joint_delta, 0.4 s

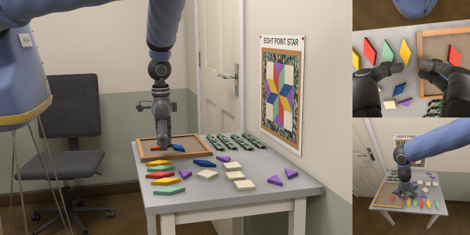R joints 100 25 -116 124 -66 -5 100, 568 -48 58, 0 1 -100, 5 100 1, 32, tips 0 -28 158, 15 26 160, -15 27 161. Torso joints 705. Base. Camera 535 -1298 446, 6 97 -22, 100 -7 -4

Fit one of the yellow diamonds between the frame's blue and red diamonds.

R517639462535497483484501t500500500i500500500m500500500 T501 B500500500
